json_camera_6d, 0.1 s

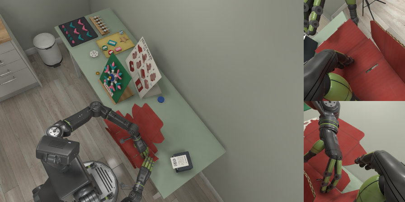R -45 435 1488, 21 -32 92, 31 -88 -37, 96, tips 16 -11 123, 21 106 124, 4 107 125, -13 107 122, -29 105 102. L -93 365 1589, -9 46 88, -59 -74 32, 96, tips 15 12 123, 21 -105 125, 4 -108 125, -12 -107 122, -28 -103 103. Base. Camera 2444, 10 -47 -88
{"right": {"position": [-0.045, 0.435, 1.488], "rotation": [-0.929, -0.361, 0.086, 0.306, -0.876, -0.372], "gripper": 0.096, "thumb": [0.016, -0.011, 0.123], "index": [0.021, 0.106, 0.124], "middle": [0.004, 0.107, 0.125], "ring": [-0.013, 0.107, 0.122], "little": [-0.029, 0.105, 0.102]}, "left": {"position": [-0.093, 0.365, 1.589], "rotation": [-0.801, 0.493, -0.338, -0.591, -0.740, 0.321], "gripper": 0.096, "thumb": [0.015, 0.012, 0.123], "index": [0.021, -0.105, 0.125], "middle": [0.004, -0.108, 0.125], "ring": [-0.012, -0.107, 0.122], "little": [-0.028, -0.103, 0.103]}, "base": [0.000, 0.000, 0.000]}

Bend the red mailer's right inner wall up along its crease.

{"right": {"position": [-0.044, 0.434, 1.488], "rotation": [-0.929, -0.361, 0.086, 0.306, -0.876, -0.371], "gripper": 0.096, "thumb": [0.015, -0.008, 0.123], "index": [0.021, 0.106, 0.124], "middle": [0.004, 0.106, 0.125], "ring": [-0.013, 0.107, 0.122], "little": [-0.028, 0.105, 0.102]}, "left": {"position": [-0.099, 0.369, 1.600], "rotation": [-0.803, 0.483, -0.349, -0.582, -0.763, 0.281], "gripper": 0.096, "thumb": [0.016, 0.013, 0.123], "index": [0.021, -0.106, 0.124], "middle": [0.005, -0.100, 0.128], "ring": [-0.012, -0.106, 0.122], "little": [-0.028, -0.104, 0.102]}, "base": [0.000, 0.000, 0.000]}
